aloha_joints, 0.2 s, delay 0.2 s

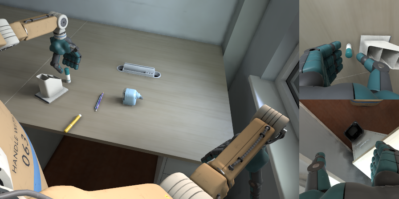R joints 51 13 54 15 -104 -83, 662 -241 942, 0 0 -100, 0 100 0, 156, tips 0 -96 181, 43 93 184, 14 93 184, -14 93 184, -43 93 184. L joints 19 58 45 56 -83 -5, 411 729 862, 0 -1 -100, -89 -45 0, 47, tips 0 38 180, 43 -35 183, 14 -35 183, -14 -35 183, -43 -35 183. Torso joints 608. Camera 132 -358 1616, 48 56 -67, 82 -57 11
[0.332, 1.020, 0.792, 0.976, -1.444, -0.083, 0.30, 0.000, 0.038, 0.180, 0.043, -0.035, 0.183, 0.014, -0.035, 0.183, -0.014, -0.035, 0.183, -0.043, -0.035, 0.183, 0.895, 0.232, 0.944, 0.265, -1.808, -1.451, 1.00, 0.000, -0.096, 0.181, 0.043, 0.093, 0.184, 0.014, 0.093, 0.184, -0.014, 0.093, 0.184, -0.043, 0.093, 0.184, 0.608]

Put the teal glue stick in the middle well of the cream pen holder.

[0.354, 0.988, 0.731, 0.947, -1.405, -0.113, 0.31, 0.000, 0.038, 0.181, 0.043, -0.035, 0.184, 0.014, -0.035, 0.184, -0.014, -0.035, 0.184, -0.043, -0.035, 0.184, 0.895, 0.233, 0.945, 0.265, -1.808, -1.451, 1.00, 0.000, -0.096, 0.181, 0.043, 0.093, 0.184, 0.014, 0.093, 0.184, -0.014, 0.093, 0.184, -0.043, 0.093, 0.184, 0.608]
